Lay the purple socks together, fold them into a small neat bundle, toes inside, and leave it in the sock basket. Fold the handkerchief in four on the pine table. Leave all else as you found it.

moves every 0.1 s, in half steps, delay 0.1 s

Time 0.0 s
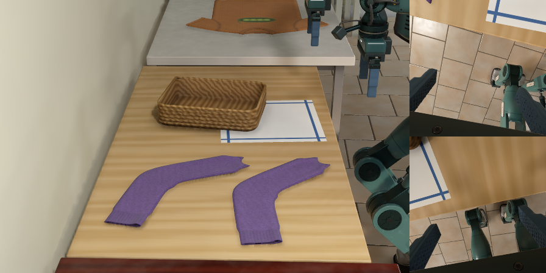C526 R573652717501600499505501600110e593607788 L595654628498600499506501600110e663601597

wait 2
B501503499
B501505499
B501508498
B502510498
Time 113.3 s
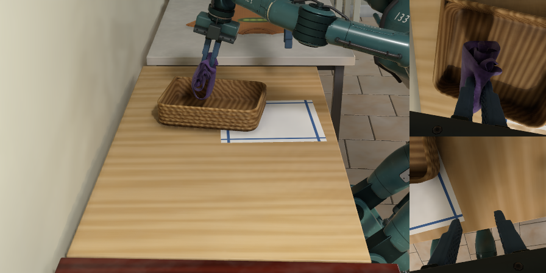C526 R555655713501600499505501600046e588616778 L496656675474596507594527478011e558612615

L500530500503500504500e497508484
L498530500503500504500e498504488
L500528500501500504506e496512490
L500528500e497514494
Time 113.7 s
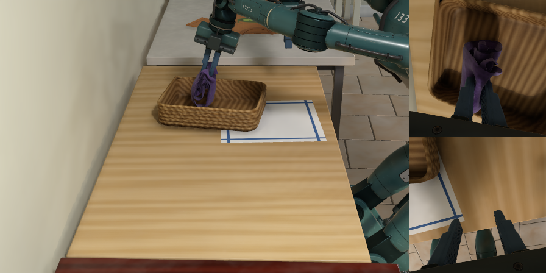C526 R555655713501600499505501600046e588616778 L496662675471595508593530479011e557614612

L500528500500500502500
L500526500500500502500
L500524500
L502520500500500498500
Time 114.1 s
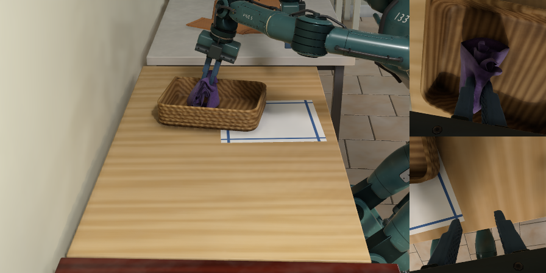C526 R555655713501600499505501600046e588616778 L496668675470595508593531479011e557617611

L506520499499500496500
L508520499499500494500
L510518496499500494500
L511516496499500494500
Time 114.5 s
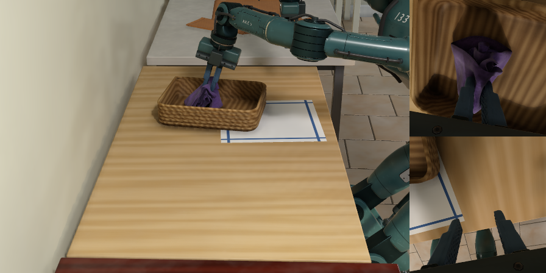C526 R555655713501600499505501600046e588616778 L497673675472596508593529479011e556619611

L513516496499500494500
L514516498499500494500
L514514498499500494500
L514514498499500492500
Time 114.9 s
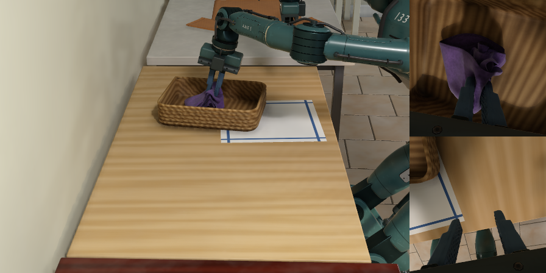C526 R555655713501600499505501600046e588616778 L500676674477597507595524478011e556621611

L512514498499500492500
L512512498496500490500
L514512498496500490500
L514512498498500490500
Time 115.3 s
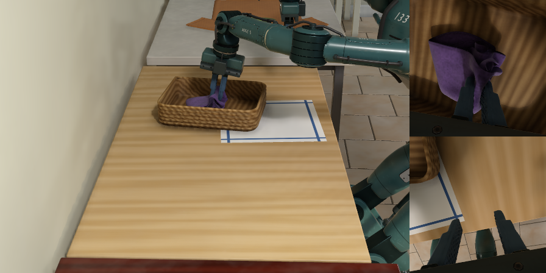C526 R555655713501600499505501600046e588616777 L502679674483598505596518478011e556623611

L511510496498500490500
L510508496499500492500
L510508498499500494500
L508508499499500494500
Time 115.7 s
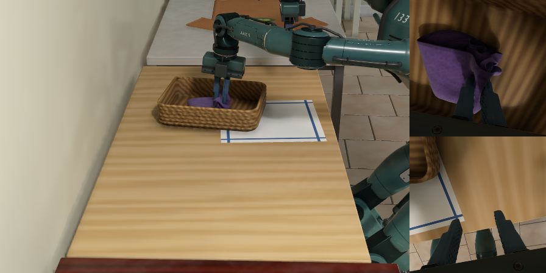C526 R555655713501600499505501600046e588616777 L505682673489599504597511478011e556624612

L506506499499500494500
L506504499
L504504499499500496500
hold
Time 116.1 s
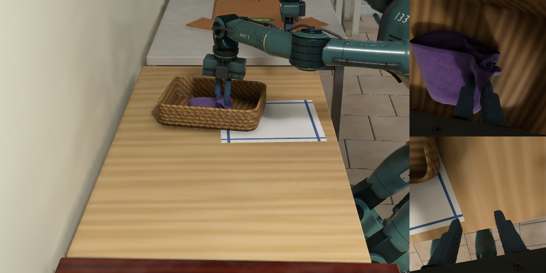C526 R555655713501600499505501600046e588616778 L506683673493600504597508478011e556625612

L502502500
hold
hold
hold
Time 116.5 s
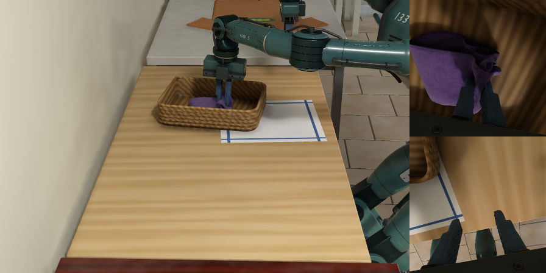C526 R555655713501600499505501600046e588616778 L507683673494600504597507478011e556625612

L500500500500500498490
L500502500
hold
hold
L500502500
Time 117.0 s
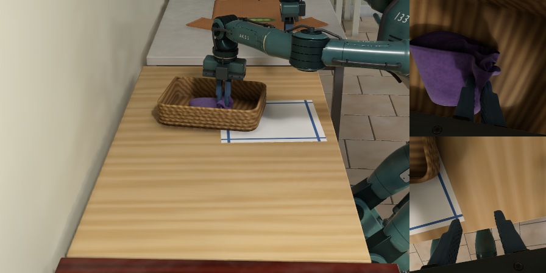C526 R555655713501600499505501600046e588616778 L507683673494600503597506478010e556625613

hold
L500504500
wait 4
L500502500
L502502500500500500515
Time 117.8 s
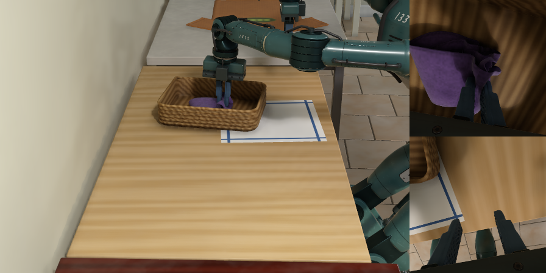C526 R555655713501600499505501600046e588616778 L506684673494600503597506478009e556626613

L504502499500500500506
L504502499
L504500499500500500497
L504498499500500500507
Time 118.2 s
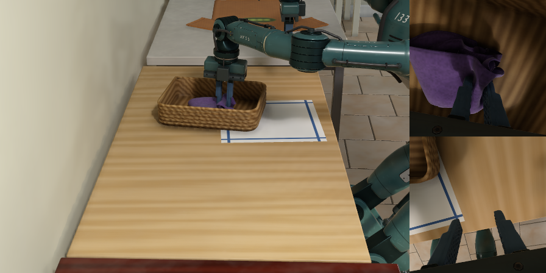C526 R555655713501600499505501600046e588616778 L507684673494600503597506478016e556626612

L504498497
L504500497500500500504
L504498499
L506498499500500500504
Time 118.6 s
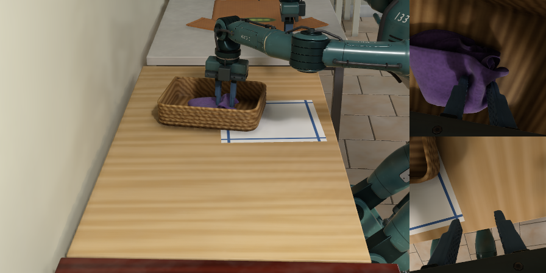C526 R555655713501600499505501600046e588616778 L508684672494600503597507478027e556626611

L506500499
L504502499500500500504
L504504499
L504504499500500500503
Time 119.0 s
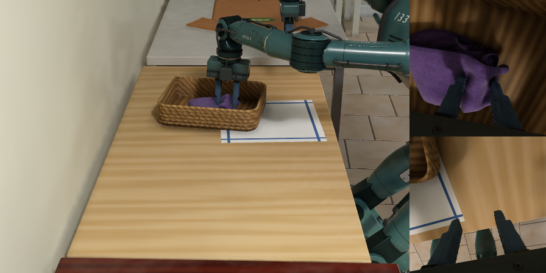C526 R555655713501600499505501600046e588616778 L509684672494600503597507478035e556625610

L504504499
L504504499500500500504
L506504499
L504504499500500500504
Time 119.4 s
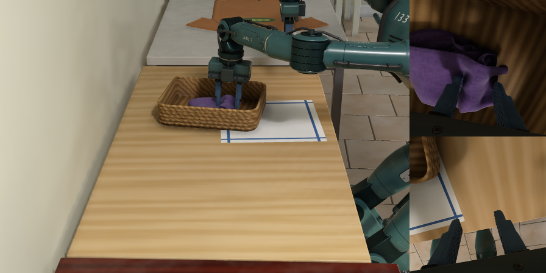C526 R555655713501600499505501600046e588616778 L510685672494600503597507478042e555626609

L504504497
L504504497500500500504
L504504499
L504504499500500500504
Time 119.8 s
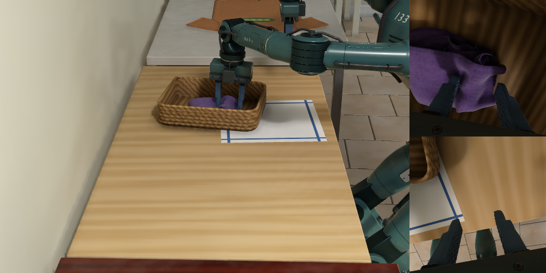C526 R555655713501600499505501600046e588616778 L511685672494600504597507478050e555626608

L504502499
L504500499
hold
hold
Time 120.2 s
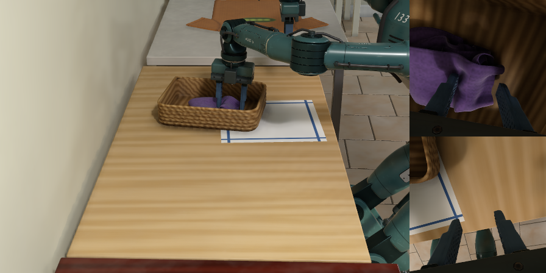C526 R555655713501600499505501600046e588616778 L512685671494600504597507478054e555626608

hold
L500498500
L500496500500500498500
L500490500
L500484500498500498500
L500476500497500496500
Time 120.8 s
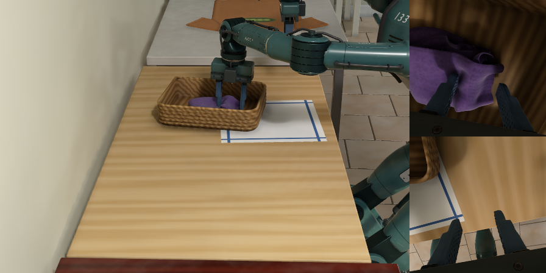C526 R555655713501600499505501600046e588616778 L512684671494600503597506478054e555626608

L500474502499500496500
L500474500499500496500
L500472500
L500470500500500498500
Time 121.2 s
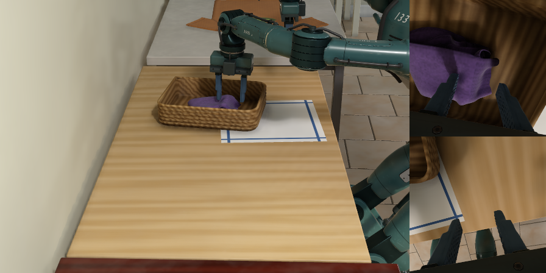C526 R555655713501600499505501600046e588616778 L512679671497600502597504478054e556623609

L502472500500500498500
L506472499500500498500
L508472499500500498500
L514470498
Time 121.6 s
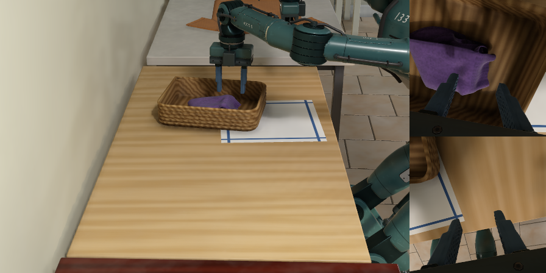C526 R555655713501600499505501600046e588616777 L512673671498600502597502478054e556621610

L518472499500500498500
L518474499
L514478498e501482496
L510484498
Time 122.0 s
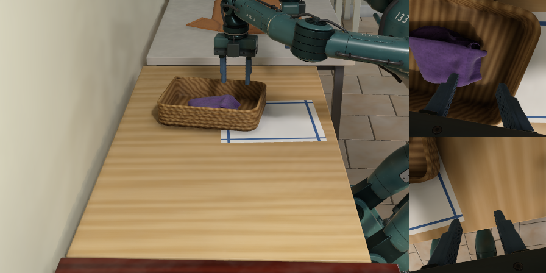C526 R555655713501600499505501600046e588616778 L516666671499600502597501478054e556618608

L506490501500500498500
hold
L500500500
hold
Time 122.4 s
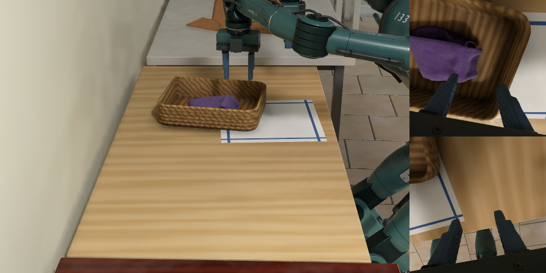C526 R555655713501600499505501600046e588616778 L517664671500600502597500478054e557616608

hold
L504500499
L506500499500500500503
L512500498500500502500
L519500495500500502496
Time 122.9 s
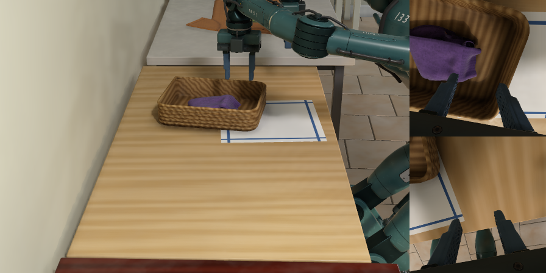C526 R555655713501600499505501600046e588616778 L518664671500600502597500478055e557616607

L527502493500500502500
L531504493500500502495
L533506492500500502500
L535506492500500502500
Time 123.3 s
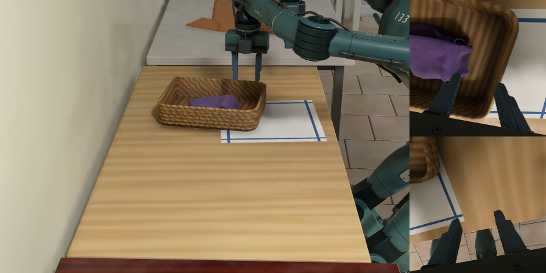C526 R555655713501600499505501600046e588616778 L523665670498600502597502478049e557615602

L531510493500500502500
L527512493500500502496e503496481
L523512494500500502500
L521512494500500502500
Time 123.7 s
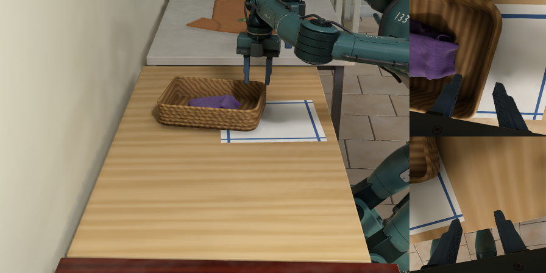C526 R555655713501600499505501600046e588616778 L530667668496600502597504478045e557615597

L514514498502500502500
L508514499
L504516499500502502500
L502518500500502502503
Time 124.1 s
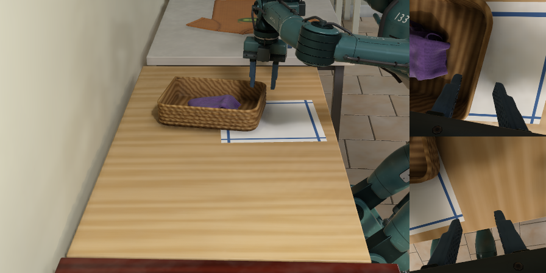C526 R555655713501600499505501600046e588616778 L534669667495600503597506478045e557616595

L500522500500500500500
L500526500500498500495
L500530500
L500530500
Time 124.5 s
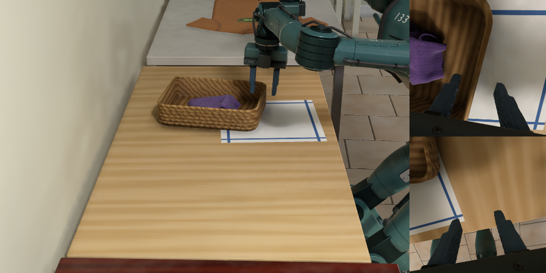C526 R555655713501600499505501600046e588616777 L534674667494600503597507478046e557619595

L500532500
L502532500
L500526500
L500520500
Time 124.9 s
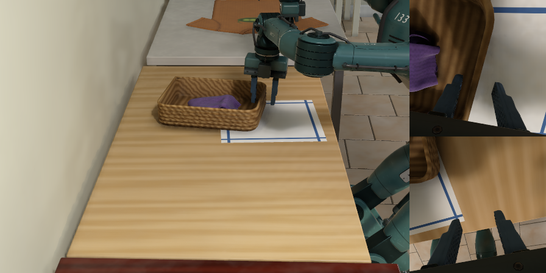C526 R555655713501600499505501600046e588616777 L534681667494600503597507478042e557622595

L500514500
hold
L500502500
hold
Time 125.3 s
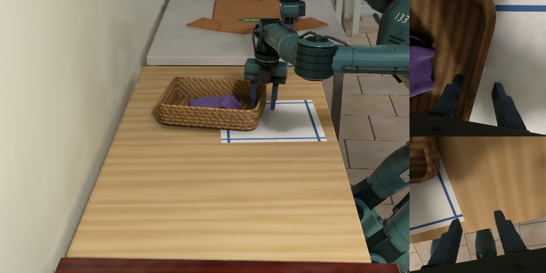C526 R555655713501600499505501600046e588616777 L534684667494600503597507478042e556624595

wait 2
L498500500500500502493
L496500501500500502486
L494498501
L494498501500500500489
L496500501
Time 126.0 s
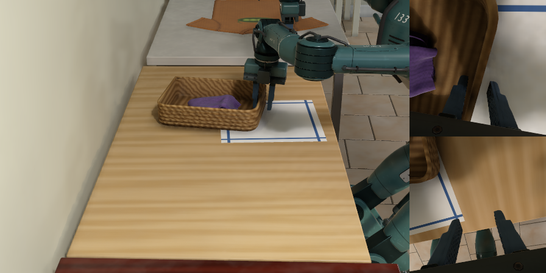C526 R555655713501600499505501600046e588616777 L533684667493600503597508478028e556624595

L496500501
L498500500
hold
L500500500500500500493
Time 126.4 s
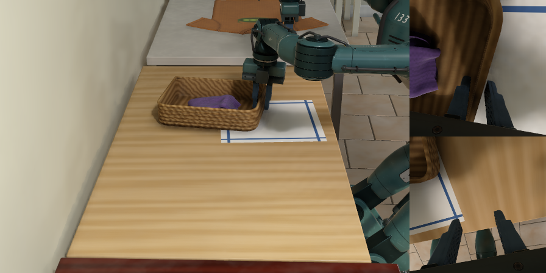C526 R555655713501600499505501600046e588616777 L532684668493600503597508478021e556624595

hold
L500500500500500500494
hold
L500500500500500500493
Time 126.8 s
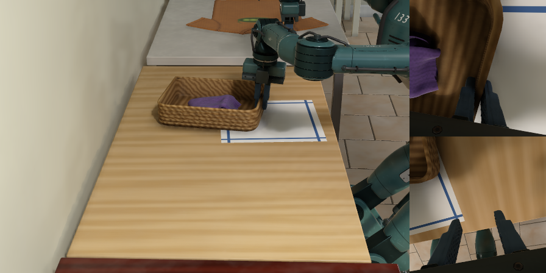C526 R555655713501600499505501600046e588616777 L532684668493600503597508478007e556624595

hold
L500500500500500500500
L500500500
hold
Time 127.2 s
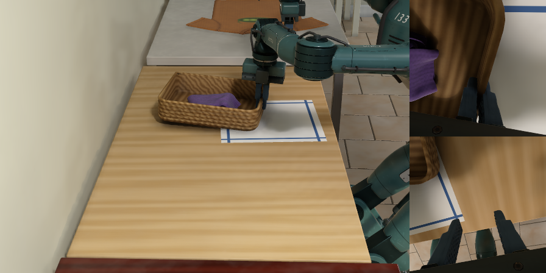C526 R555655713501600499505501600046e588616777 L532684668494600503597507478005e556624595

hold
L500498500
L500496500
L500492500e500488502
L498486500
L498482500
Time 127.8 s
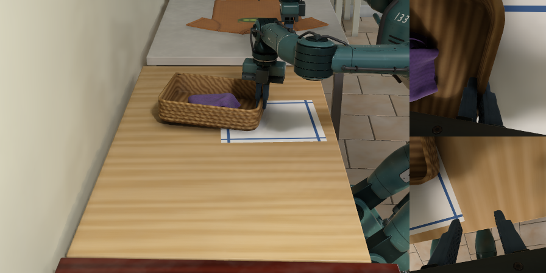C526 R555655713501600499505501600046e588616777 L533684667494600503597506478005e556623595

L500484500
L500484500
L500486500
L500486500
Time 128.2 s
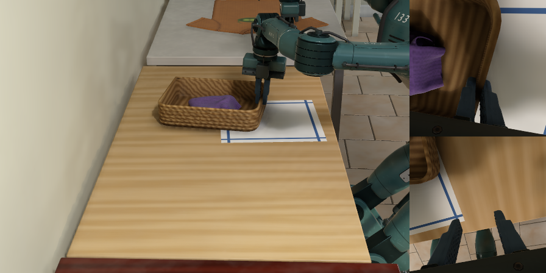C526 R555655713501600499505501600046e588616777 L533680668493600503597507478006e557621595

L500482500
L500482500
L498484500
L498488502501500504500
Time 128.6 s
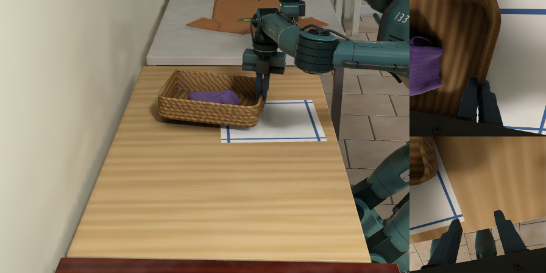C526 R555655713501600499505501600046e588616778 L533677667494600503597506478005e557620595

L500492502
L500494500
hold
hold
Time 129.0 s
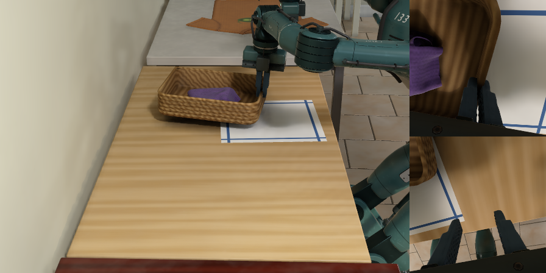C526 R555655713501600499505501600046e588616778 L533675668494600503597507478005e557619595

hold
L500500498
L499500496
L499498494
L499498492
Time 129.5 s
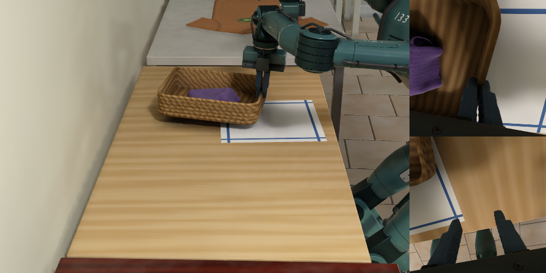C526 R555655713501600499505501600046e588616778 L533675667494600503597507478005e557619595

L498498490
L498498486
L497498480
L496496476
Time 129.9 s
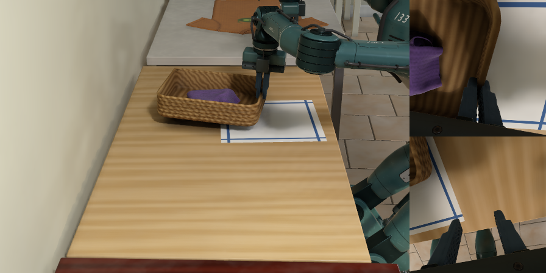C526 R555655713501600499505501600046e588616778 L532675664493600503597507478005e557619592

L497496472
L496498468
L496498464
L495498460e510496466
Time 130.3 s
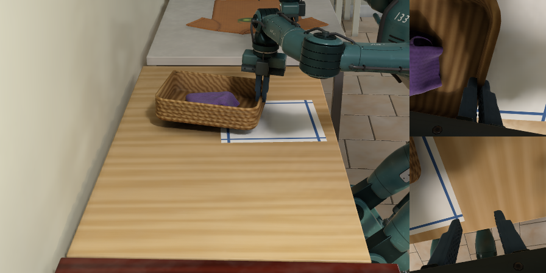C526 R555655713501600499505501600046e588616778 L532675658493600503597507478005e558620587

L495496458e512490465
L494496454
L494496454
L494498454
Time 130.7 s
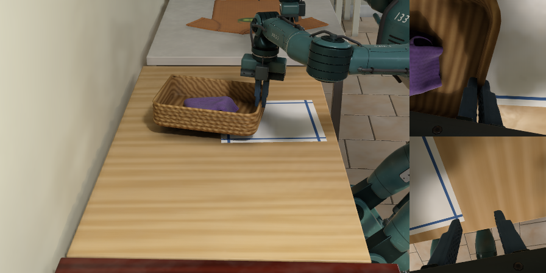C526 R555655713501600499505501600046e588616778 L531675648493600503597507478005e561619579

L494498454
L494498452
L494498452
L494498454
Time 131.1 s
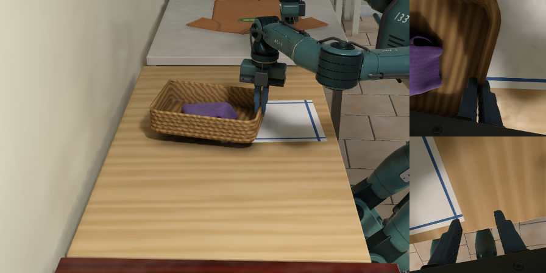C526 R555655713501600499505501600046e588616778 L529675638493600503597507478005e565620571

L496498454
L496498452
L496498452
L494498454e521494472
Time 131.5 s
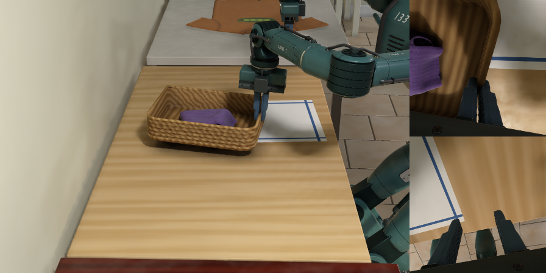C526 R555655713501600499505501600046e588616778 L529675627493600503597507478005e569621563

L494498456
L494498456
L494498454500498502500
L494498452500496502500
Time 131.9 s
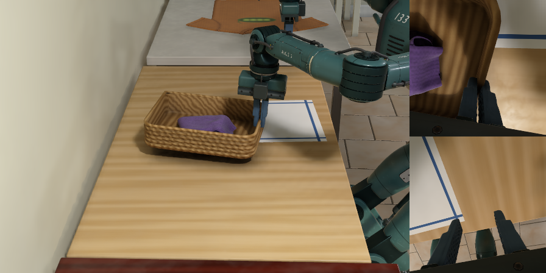C526 R555655713501600499505501600046e588616778 L528675618494600503597507478005e574621557

L496498452
L496500452
L494500454498498502500
L494500454
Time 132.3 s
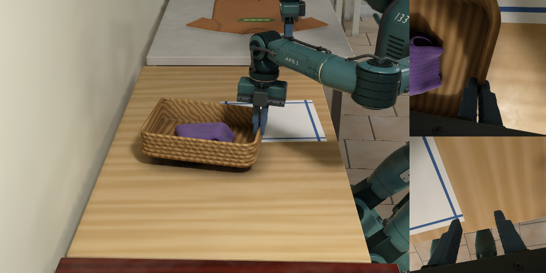C526 R555655713501600499505501600046e588616777 L527675607494600503598507479005e579622551

L494500454500498502500
L494500454500498502500
L494500454500496502500
L494500454
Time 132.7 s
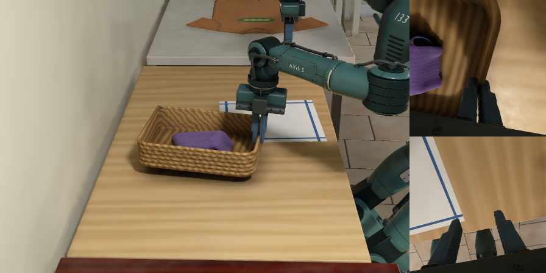C526 R555655713501600499505501600046e588616777 L526675597494600503598507481005e584623547

L494500456500498502500e518496487
L495500458
L495498462500498502500
L496500466
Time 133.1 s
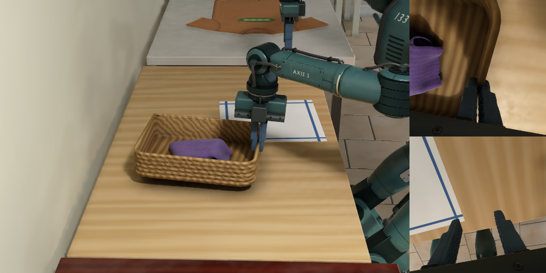C526 R555655713501600499505501600046e588616777 L525676588494600503598506482005e588623543

L495500470
L496498476
L499498480500498502500
L499498484
